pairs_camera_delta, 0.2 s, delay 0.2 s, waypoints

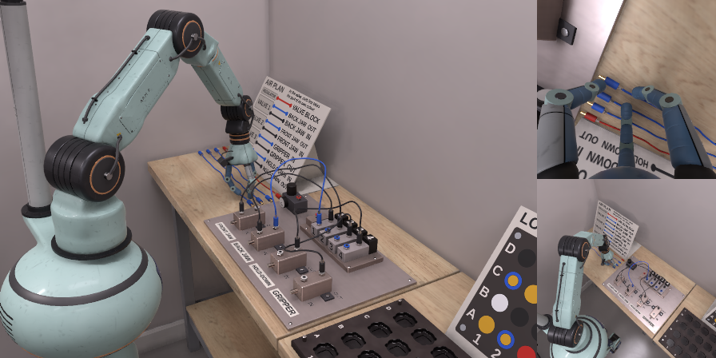R -72 34 1594, 7 95 32, -44 -25 86, 35, tips 0 -41 147, 15 9 147, -15 9 146. Camera 755, -2 -90 -44

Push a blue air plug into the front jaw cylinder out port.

position x=+0 y=+6 z=+3 rotation rx=+0.2 ry=+0.0 rz=-0.1 grip=-1 thumb thumb_x=+0 thumb_y=+0 thumb_z=+0 index index_x=+0 index_y=+0 index_z=+0 middle middle_x=+0 middle_y=+0 middle_z=+0
